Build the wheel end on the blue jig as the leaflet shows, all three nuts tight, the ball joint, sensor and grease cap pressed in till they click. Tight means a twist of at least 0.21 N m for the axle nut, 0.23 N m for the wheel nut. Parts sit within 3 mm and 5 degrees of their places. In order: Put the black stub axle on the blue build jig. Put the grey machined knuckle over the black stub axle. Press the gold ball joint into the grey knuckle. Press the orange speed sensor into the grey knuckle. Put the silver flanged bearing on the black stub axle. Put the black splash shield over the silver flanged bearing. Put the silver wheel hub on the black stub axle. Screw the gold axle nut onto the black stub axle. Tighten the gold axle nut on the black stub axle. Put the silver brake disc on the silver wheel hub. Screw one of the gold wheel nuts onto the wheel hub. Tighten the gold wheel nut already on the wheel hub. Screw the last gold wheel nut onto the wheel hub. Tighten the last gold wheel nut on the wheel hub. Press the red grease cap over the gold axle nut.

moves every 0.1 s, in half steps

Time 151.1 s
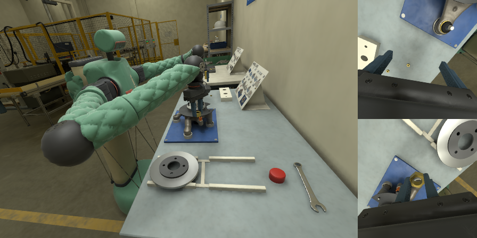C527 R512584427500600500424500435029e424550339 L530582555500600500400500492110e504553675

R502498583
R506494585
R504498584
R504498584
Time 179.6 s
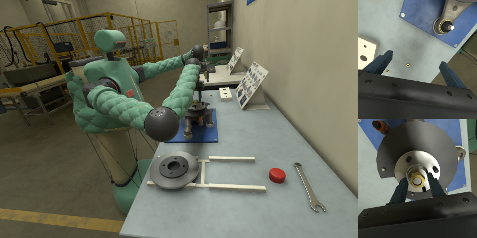C527 R515595490499600500404499529046e476563373 L530582555500600500400500492110e504553675

R498498499500440500500
R496498498500438500500
R496498498500446500500
R499496497500470500500
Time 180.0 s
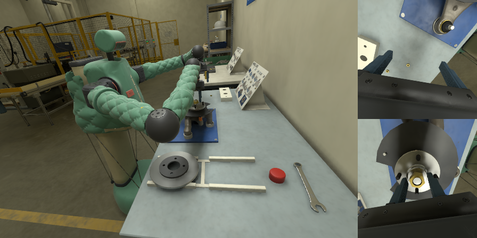C527 R515595490499600500401499485046e476564373 L530583555500600500400500492110e504553675

hold
hold
R496498498501500498500
hold
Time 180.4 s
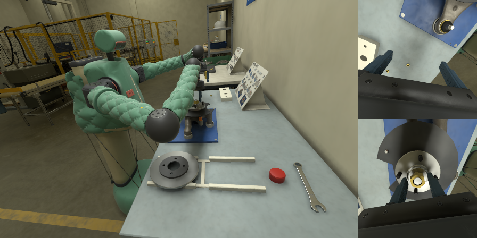C527 R515595490500600500402500481046e476564373 L530583555500600500400500492110e504553675

hold
hold
R497498501500500500496
hold
hold
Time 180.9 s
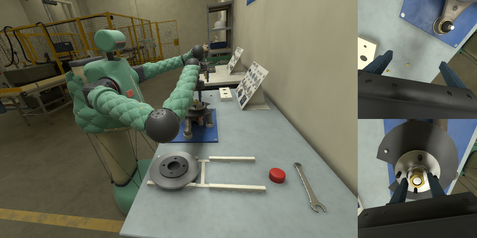C527 R515595490500600500402500481041e476564373 L530583555500600500400500492110e504553675

R497496496500500500496
hold
R498496499500500500496
hold
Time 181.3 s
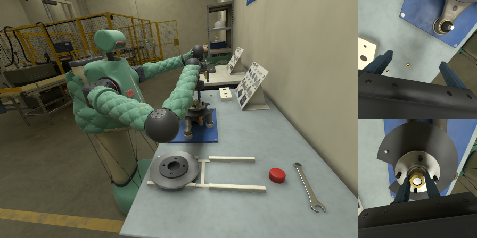C527 R515595490500600500402500481033e476564373 L530582555500600500400500492110e504553675

R498498499500500500496
hold
R496498498500500500496
hold
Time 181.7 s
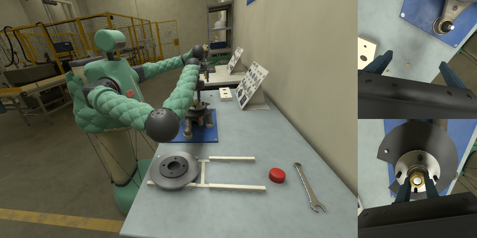C527 R515595490499600500402499481030e476564373 L530583555500600500400500492110e504553675

hold
hold
hold
R498498499
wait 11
R496498498
hold
hold
R496498498500510500500
R496498498500540500500
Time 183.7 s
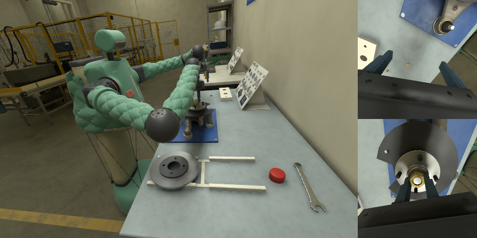C527 R515595490500600500401499484029e476564373 L530583555500600500400500492110e504553675

R498498499500568500500
R498498499500578500500
R498498499501580498500
R498498499501580498500
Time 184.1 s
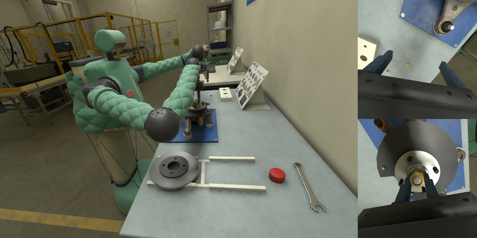C527 R515595490500600500408500538030e476564373 L530582555500600500400500492110e504553675

R496498498500578500500
R496498498500578500500
R498498499500580500500
R498498499500578500500
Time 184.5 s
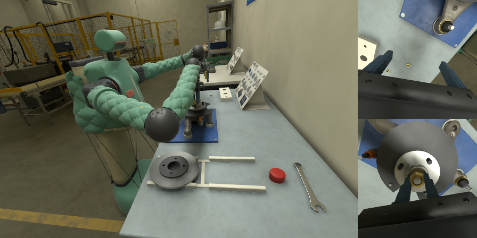C527 R515595490499600500445499583029e476564373 L530583555500600500400500492110e504553675

R498498499501578498500
R496498498500580500500
R496498498500582500500
R496498498500578500500
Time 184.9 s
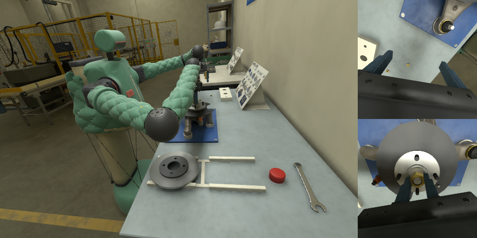C527 R515595490500600501502499600029e476563373 L530583555500600500400500492110e504553675

R498498499500578500500
R498498499500580500500
R498498499500578500500
R498498499500580500500
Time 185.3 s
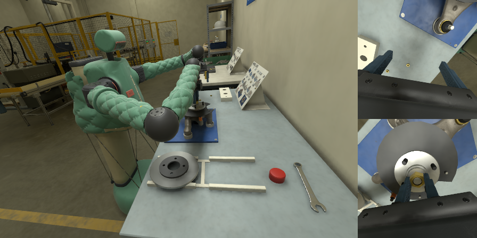C527 R516595490500600500557500582029e476563373 L530582555500600500400500492110e504553675

R498498499500578500500
R496498498500578500500
R496498498500580500500
R496498498500570500500
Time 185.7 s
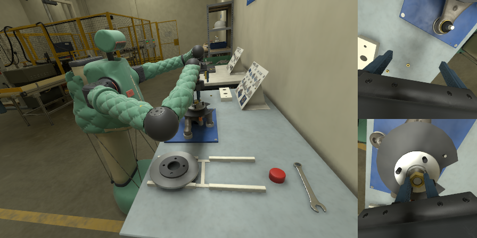C527 R515595489500600500593500536029e475562373 L530583555500600500400500492110e504553675

R496498498500540500500
R496498498500512500500
hold
hold
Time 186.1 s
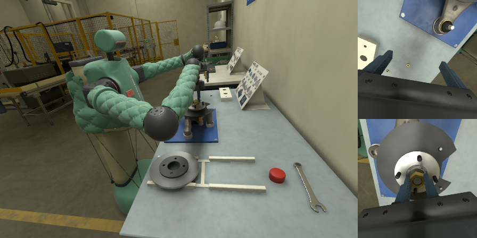C527 R515595489501600500598499518029e475562372 L530583555500600500400500492110e504553675

R496498498500500500516
hold
hold
hold
hold
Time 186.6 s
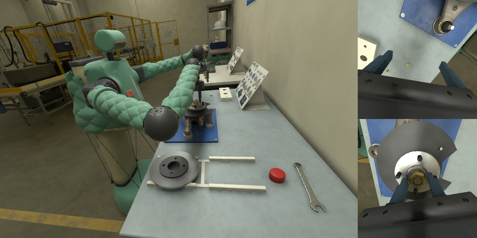C527 R515595489500600500598500518045e475562372 L530583555500600500400500492110e504553675

hold
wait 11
R498496499500492500500
R498496499500470500500
R498498499500448500500
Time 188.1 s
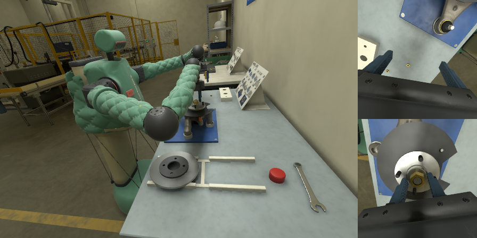C527 R515595489500600500596500528045e476562373 L530583555500600500400500492110e504553675

R498498499500438500500
R498498499500438500500
R498498499501438498500
R496498498501440498500
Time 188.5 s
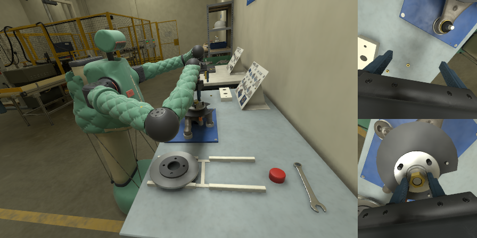C527 R516595490500600500574500568045e476564373 L530583555500600500400500492110e504553675

R496496498500438500500
R496496498500438500500
R498498499500438500500
R498498499500440500500
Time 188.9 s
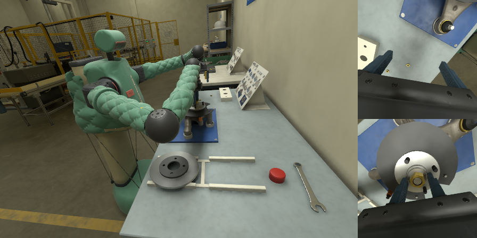C527 R515595490500600500535500594045e476565373 L530582555500600500400500492110e504553675

R498498499500438500500
R497498496500438500500
R497498496500440500500
R498496499500440500500
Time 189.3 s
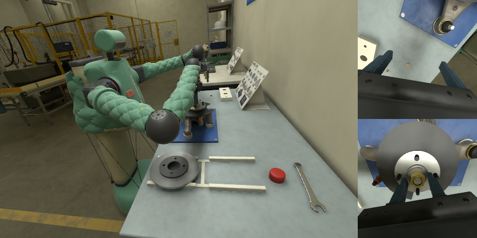C527 R515595490500600500490500599045e476566373 L530583555500600500400500492110e504553675

R498496499500438500500
R496498498500440500500
R496498498500438500500
R498498499500438500500
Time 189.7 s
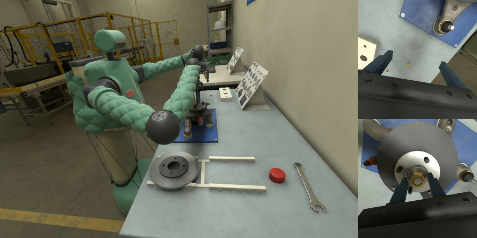C527 R515595490499600500446500584045e476567374 L530583555500600500400500492110e504553675

R498498499500438500500
R496498498500440500500
R496496498500440500500
R498496499500440500500
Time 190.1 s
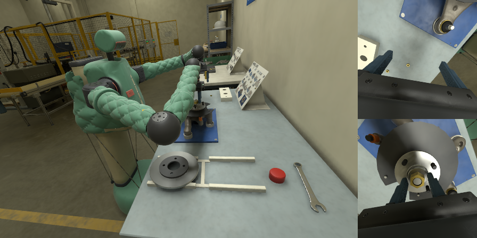C527 R515595490499600499414500551045e476567374 L530583555500600500400500492110e504553675

R498498499502440501500
R498498499502438501500
R498498499500440500500
R498498499500438500500
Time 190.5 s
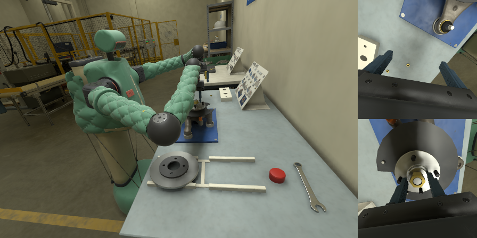C527 R515595490499600500400499507045e477568374 L530583555500600500400500492110e504553675

R498496499500446500500
R496496498501470498500
hold
R496498498500498500500
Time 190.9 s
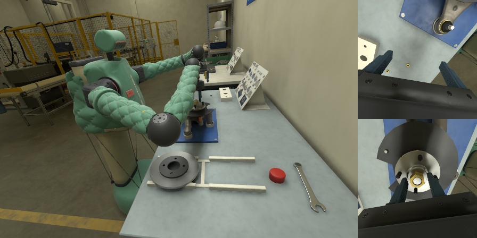C527 R515595490500600500402500482045e476569374 L530583555500600500400500492110e504553675

hold
hold
R498498499
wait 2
R498498499500500500496
hold
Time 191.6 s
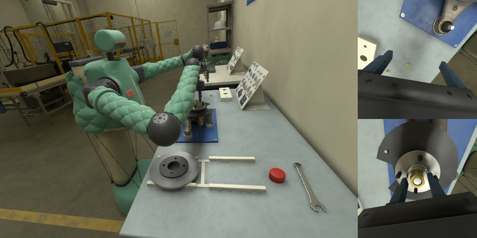C527 R515595490499600499402499481045e477569374 L530583555500600500400500492110e504553675

hold
R496496498500500500496
hold
R496498498501500498496
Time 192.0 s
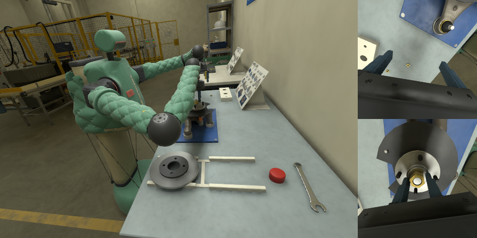C527 R515595490499600499402499481038e477569374 L530583555500600500400500492110e504553675

R498498499
R498498499500500500496
hold
R498496499500500500496
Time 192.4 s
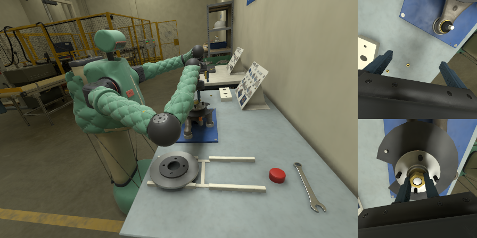C527 R515595490499600499402499481030e477569374 L530582555500600500400500492110e504553675

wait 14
R496496498
hold
hold
hold
hold
R498496499500510500500
R498496499500540500500
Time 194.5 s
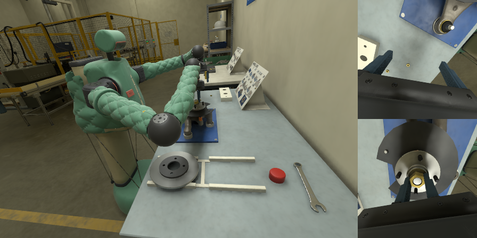C527 R515595490499600499401499484030e477569374 L530583555500600500400500492110e504553675

R496498498500568500500
R496498498500578500500
R496498498500580500500
R498496499500580500500
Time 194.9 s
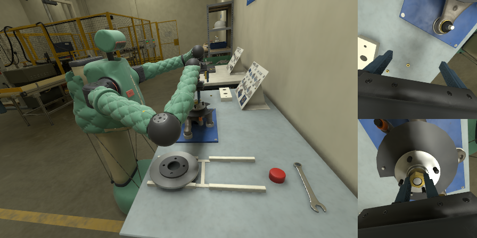C527 R515595490499600500407499538030e477569374 L530583555500600500400500492110e504553675

R498496499500580500500
R498496499501580498500
R498496499501580498500
R498496499500580500500
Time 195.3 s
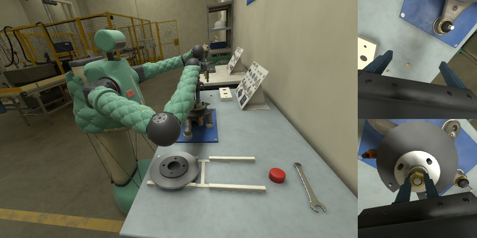C527 R515595490499600500445499583030e476569374 L530583555500600500400500492110e504553675

R498498499500580500500
R498498499500580500500
R496498498500580500500
R496498498500580500500
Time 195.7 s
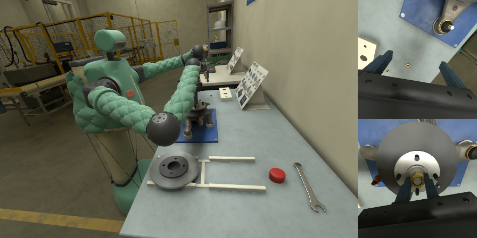C527 R515595490500600501501499600030e476568374 L530582555500600500400500492110e504553675

R496498498500580500500
R498496499500580500500
R498496499500580500500
R498496499500580500500
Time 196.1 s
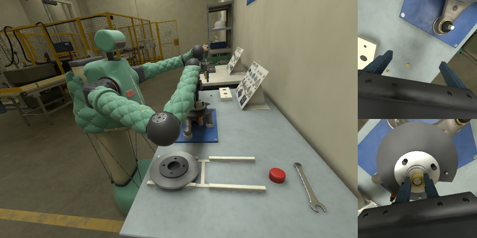C527 R516595490500600501558499582030e476568374 L530583555500600500400500492110e504553675

R498496499500580500500
R498496499498578499500
R498496499500578500500
R498496499500568500500
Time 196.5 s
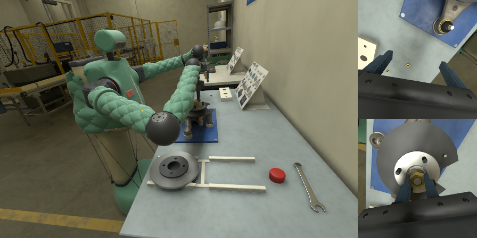C527 R515595489500600500594500535030e476568374 L530582555500600500400500492110e504553675

R496496498500540500500
hold
hold
R496498498500500500516
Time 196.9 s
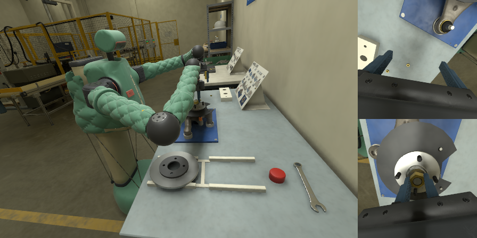C527 R515595489500600500598500518030e476567373 L530583555500600500400500492110e504553675

hold
hold
hold
hold
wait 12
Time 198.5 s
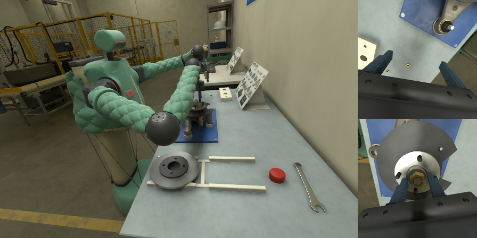C527 R515595489500600500598500518046e476568373 L530583555500600500400500492110e504553675

R498496499500492500500
R498496499500470500500
R498498499500448500500
R498498499500438500500
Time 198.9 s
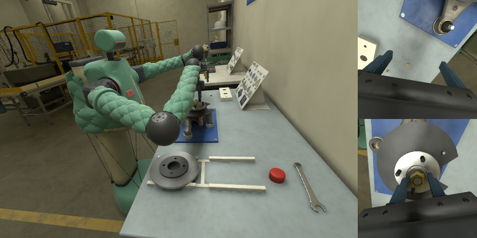C527 R515595489500600500592500538046e476568374 L530583555500600500400500492110e504553675

R498498499501438498500
R496498498501440498500
R496496498500438500500
R498496499500440500500
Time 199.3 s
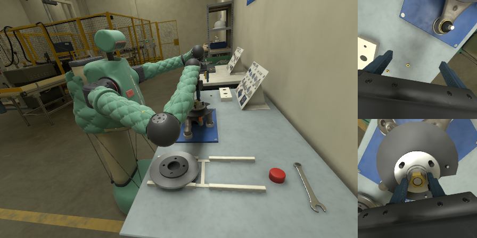C527 R515595490500600500565500576046e476569374 L530582555500600500400500492110e504553675

R498498499500440500500
R496498498500440500500
R496498498500438500500
R498498499500438500500
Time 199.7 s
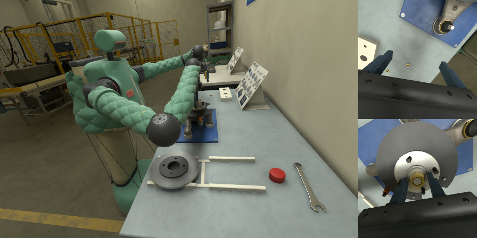C527 R515595490500600500525500597046e476569374 L530583555500600500400500492110e504553675

R498498499500438500500
R496498498500438500500
R496498498500438500500
R496496498500438500500
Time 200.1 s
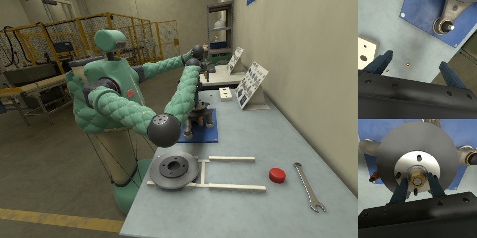C527 R515595490499600500478500598046e477570374 L530583555500600500400500492110e504553675

R498496499500438500500
R498498499500438500500
R498498499500440500500
R498496499500438500500
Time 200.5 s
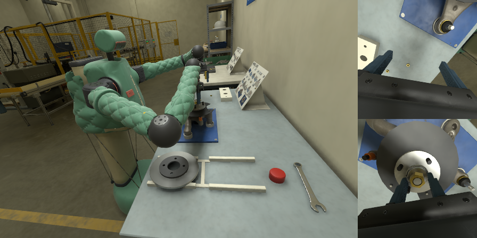C527 R515595490499600500437500577046e477571375 L530583555500600500400500492110e504553675

R496496498500440500500
R496498498500440500500
R499498497500438500500
R498498499502438501500
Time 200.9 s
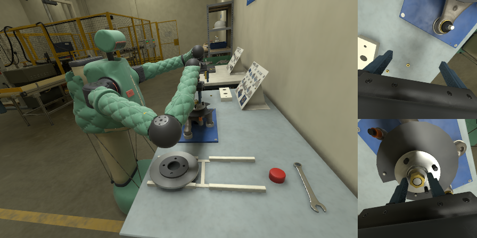C527 R515595490499600499409500541046e477571375 L530583555500600500400500492110e504553675

R498496499502438501500
R498496499500440500500
R498498499500438500500
R496498498500446500500
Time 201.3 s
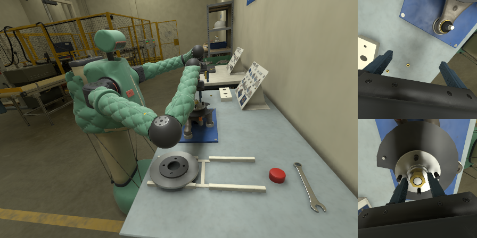C527 R515595490499600499400499495046e477572375 L530583555500600500400500492110e504553675

R496498498501470498500
hold
R496498498500500500500
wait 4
R498496499500500500496
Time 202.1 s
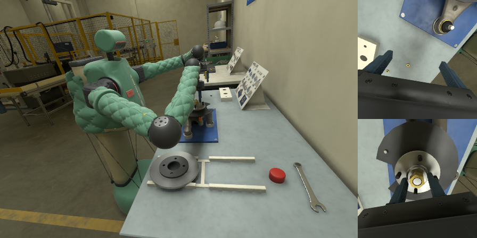C527 R515595490500600499402499482046e477572375 L530583555500600500400500492110e504553675

hold
hold
R496498498500500500496
hold
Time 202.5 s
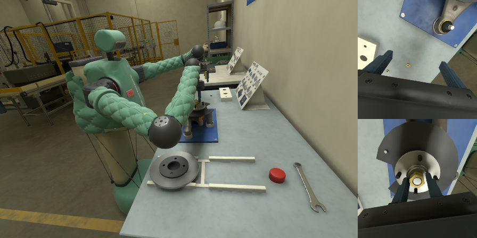C527 R515595490499600499402499482038e477572375 L530583555500600500400500492110e504553675

R499498497500500500496
hold
R498498499500500500496
hold
